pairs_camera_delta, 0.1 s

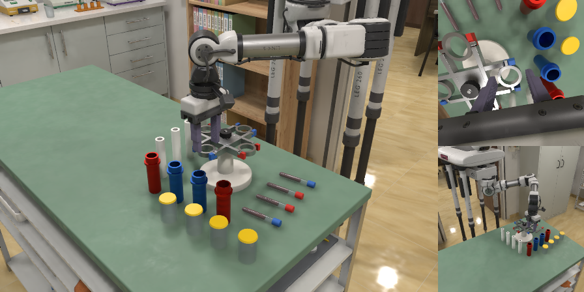R -30 -10 955, 0 87 49, -67 37 -64, 50. Base. Camera 608, 0 -87 -50

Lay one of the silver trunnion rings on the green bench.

position x=+0 y=+1 z=+1 rotation rx=+0.6 ry=+0.2 rz=+0.2 | base forward=+0 left=+0 turn_left=+0.0
